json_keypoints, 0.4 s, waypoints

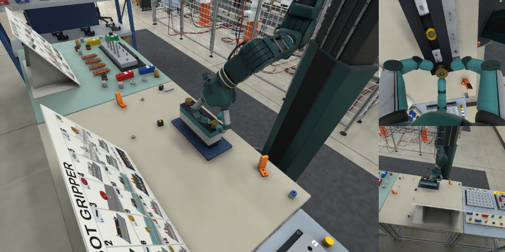R 373 186 107, 0 0 -100, -96 29 0, 40, tips 0 -28 136, 24 14 136, -24 14 136. Base. Camera 539 657 551, -13 -72 -68, -99 14 4
{"arm": {"points": [373.9, 186.6, 227.3, 401.8, 177.5, 107.1, 344.9, 195.0, 107.4], "thumb": [0.0, -27.9, 135.9], "index": [24.3, 14.1, 136.4], "middle": [-24.4, 14.1, 136.2]}, "base": [0.0, 0.0, 0.000]}

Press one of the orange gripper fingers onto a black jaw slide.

{"arm": {"points": [374.0, 190.1, 226.5, 397.3, 182.1, 106.4, 349.7, 196.7, 106.5], "thumb": [0.0, -21.9, 135.9], "index": [20.3, 12.1, 136.4], "middle": [-20.4, 12.1, 136.2]}, "base": [-0.1, 0.0, 0.000]}
